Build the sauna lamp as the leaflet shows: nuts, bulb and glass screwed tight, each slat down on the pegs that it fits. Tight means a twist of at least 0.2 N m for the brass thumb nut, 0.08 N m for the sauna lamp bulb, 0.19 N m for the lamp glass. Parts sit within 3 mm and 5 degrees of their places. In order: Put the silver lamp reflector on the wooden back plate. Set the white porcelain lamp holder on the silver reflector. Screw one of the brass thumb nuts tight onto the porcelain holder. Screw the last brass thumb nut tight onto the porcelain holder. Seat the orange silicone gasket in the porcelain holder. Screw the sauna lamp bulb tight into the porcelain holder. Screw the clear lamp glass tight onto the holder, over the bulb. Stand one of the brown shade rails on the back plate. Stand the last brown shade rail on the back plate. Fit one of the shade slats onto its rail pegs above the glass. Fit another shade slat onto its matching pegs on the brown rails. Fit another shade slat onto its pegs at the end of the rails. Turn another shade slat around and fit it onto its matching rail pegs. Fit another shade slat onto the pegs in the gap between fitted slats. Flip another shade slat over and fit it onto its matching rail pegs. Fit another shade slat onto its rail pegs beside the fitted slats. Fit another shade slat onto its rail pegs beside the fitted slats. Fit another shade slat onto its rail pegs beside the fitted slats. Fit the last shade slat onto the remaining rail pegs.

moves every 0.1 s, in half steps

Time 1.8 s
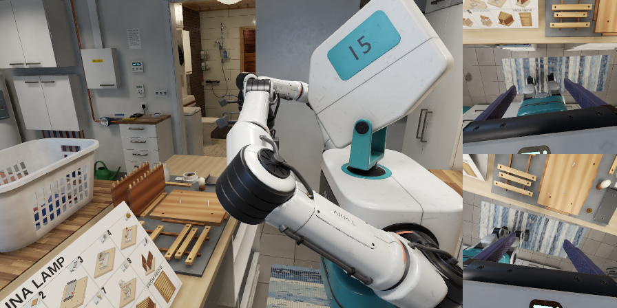C519 R510588501500600500511500599128e578540526 L511586413500600500511500599128e503538341

hold
R500494500 L500494500
R500482500e500482500 L500482500e500482500
R500470500e501468502 L500470500e500468500
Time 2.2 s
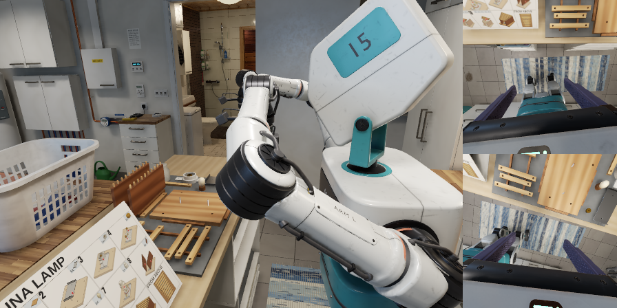C519 R509585501500600500511500599128e578538526 L511583413500600500511500599128e503536341

R500470500e501466502 L500470500e499466498
R500480500e500480500 L500482500e499480498
hold
R500500500
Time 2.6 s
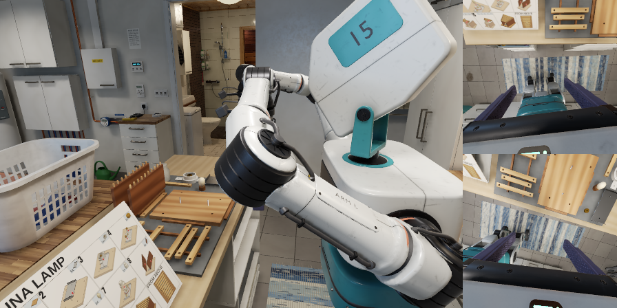C519 R510581501500600500511500599128e578533526 L511580413500600500511500599128e503532341

hold
hold
B500500499
B500500495
B500500488
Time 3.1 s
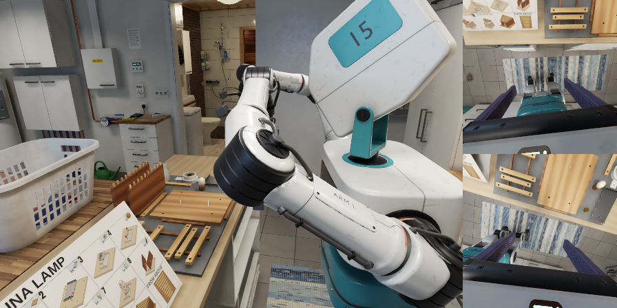C519 R511581502500600500512500599128e579533526 L511579414500600500512500599128e503532341

B500500481
B500500475
R501500502 B500500470
B500500464
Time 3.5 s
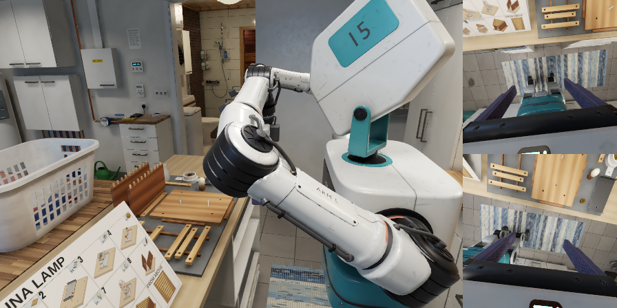C519 R520581508500600500520500598128e588533527 L513579420500600500520500598128e499532348

B500500458
L501498502 B500500452
B500500447
B500500442
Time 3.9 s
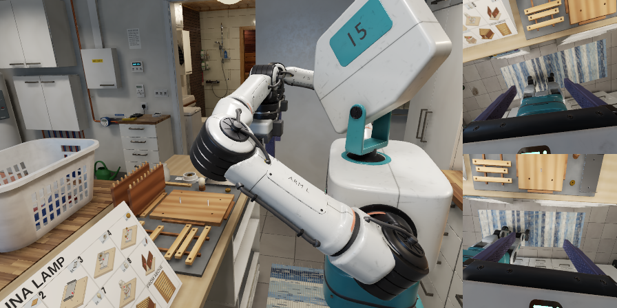C519 R537581517500600500535500594128e607533525 L517579432500600500535500594128e492532361

R503500500 B500500438
B500500434
B500500430
B500500427
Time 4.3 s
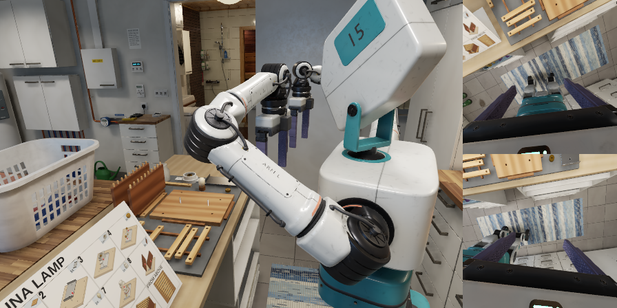C519 R563581525500600500554500584128e632534518 L525579446500600500554500584128e486532382

B500500425
B500500422
B500500420
B500500419
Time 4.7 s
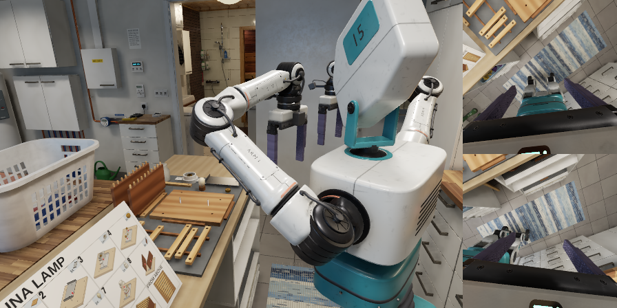C519 R595581527500600500573500568128e659534504 L538579459500600500573500568128e485532406

B500500418
B500500418
B500500418
B500500419
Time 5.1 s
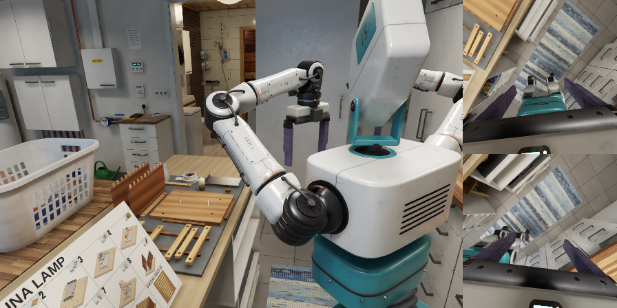C519 R627581520499600500588500547128e683534482 L555579469500600500588500547128e490532432

B500500420
B500500422
B500500424
B500500426
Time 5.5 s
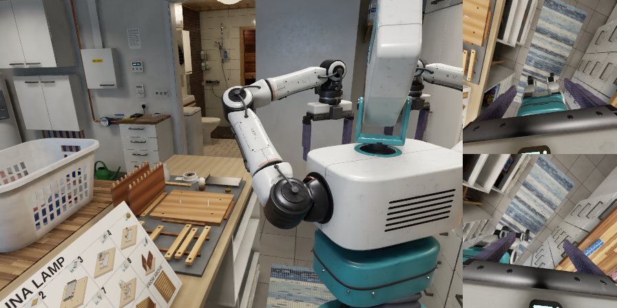C519 R655581507499600500597500525128e700534455 L573579475500600500597500525128e501532454

B500500430
B500500434
B500500437
B500500441
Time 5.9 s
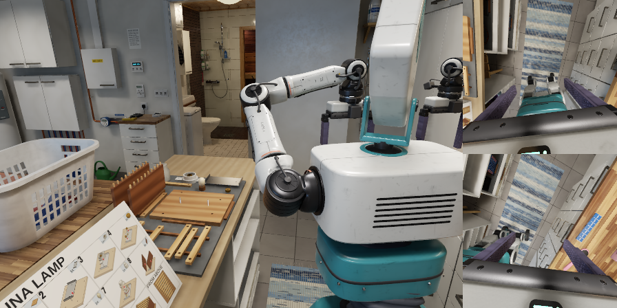C519 R675581491500600500600500504128e710534430 L588579476500600500600500505128e514532471

B500500447
B500500452
R498500501 B500500457
B500500463
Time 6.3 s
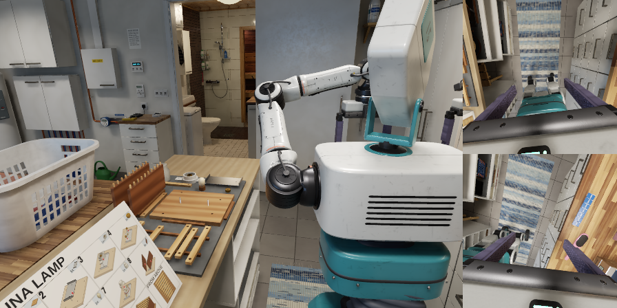C519 R687581477500600500599500490128e713534411 L599579475500600500599500490128e526532481

B500500469
B500500474
B500500481
R498500501 B500500487
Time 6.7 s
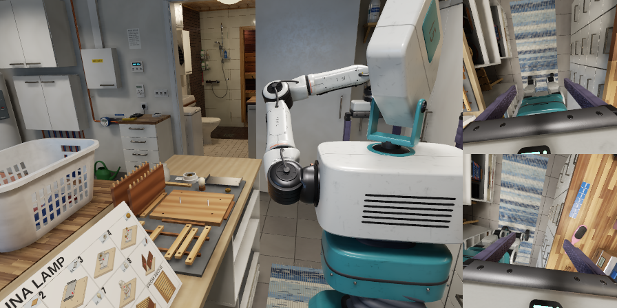C519 R693581470500600500598500483128e713534401 L605579474500600500599500483128e533532486

L498502501
B503500500
B511500505
R500500503 B522500509
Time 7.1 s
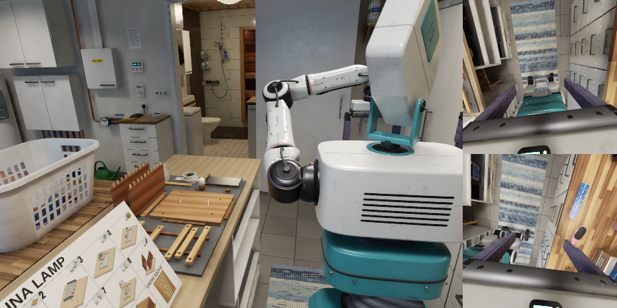C519 R692581473500600501599500483128e713533402 L605579477500600500599500483128e533532488

B532500514
B541501518
L500500503 B549501522
R500500503 B556501525
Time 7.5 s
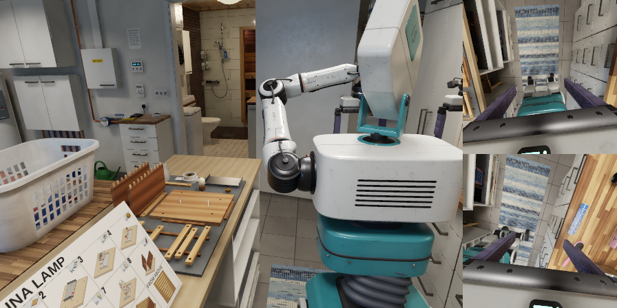C519 R691581499500600500599500489128e716533426 L603579497500600500599500489128e531532503

B561501526
B563502527
B564502529
B564502529
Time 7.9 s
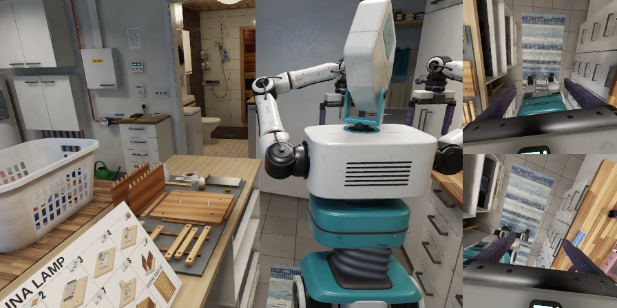C519 R686581536500600500600500498128e717533466 L598579527500600500600500498128e526532526

B562502527
B557501525
B551501523
B544501520
